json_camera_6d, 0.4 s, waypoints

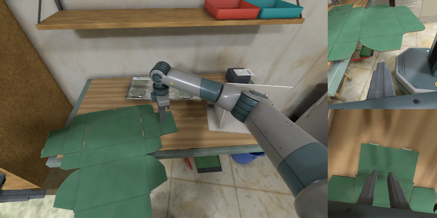R -12 40 747, 0 69 72, 22 70 -68, 25. L -453 316 536, 83 24 51, 22 70 -68, 0. Base. Head 0 46. Camera 1436, 0 -69 -72
{"right": {"position": [-0.012, 0.040, 0.747], "rotation": [0.975, -0.158, 0.156, 0.222, 0.702, -0.677], "gripper": 0.025}, "left": {"position": [-0.453, 0.316, 0.536], "rotation": [0.519, -0.673, -0.527, 0.222, 0.701, -0.677], "gripper": 0.000}, "base": [0.000, 0.000, 0.000], "head": [-0.002, 0.802]}

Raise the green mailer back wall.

{"right": {"position": [-0.085, 0.048, 0.730], "rotation": [0.975, -0.160, 0.155, 0.223, 0.705, -0.673], "gripper": 0.044}, "left": {"position": [-0.453, 0.316, 0.536], "rotation": [0.520, -0.673, -0.526, 0.222, 0.701, -0.677], "gripper": 0.001}, "base": [0.000, 0.000, 0.000], "head": [-0.002, 0.801]}
